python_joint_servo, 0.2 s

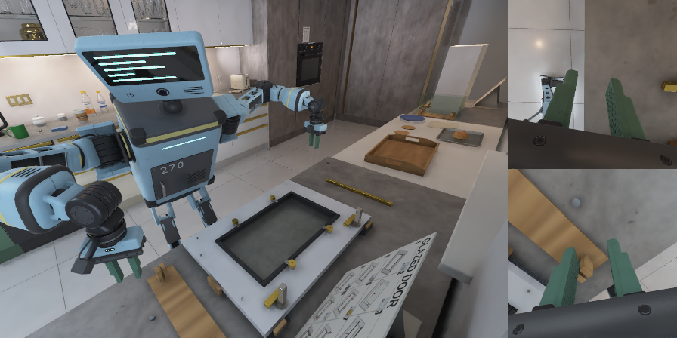R joints 145 56 -117 110 -78 81 -106, 479 -301 149, 0 0 -100, -40 -91 0, 30. L joints 88 119 -70 104 -78 80 -109, 245 654 137, 0 -1 -100, 100 -10 0, 30. Torso joints 388. Base. Camera 960 -261 610, -72 51 -47, 61 79 -5
right.servo_j([2.525, 0.981, -2.040, 1.924, -1.362, 1.413, -1.858])
right.gripper.move(0.030)
left.servo_j([1.533, 2.069, -1.228, 1.817, -1.358, 1.389, -1.898])
left.gripper.move(0.030)
torso.move(0.388)
base.move(0.000, 0.000, 0.000)

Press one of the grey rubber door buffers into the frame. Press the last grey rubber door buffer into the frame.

right.servo_j([2.496, 0.965, -2.048, 1.907, -1.380, 1.385, -1.702])
left.servo_j([1.515, 2.030, -1.248, 1.729, -1.358, 1.365, -1.857])
left.gripper.move(0.028)
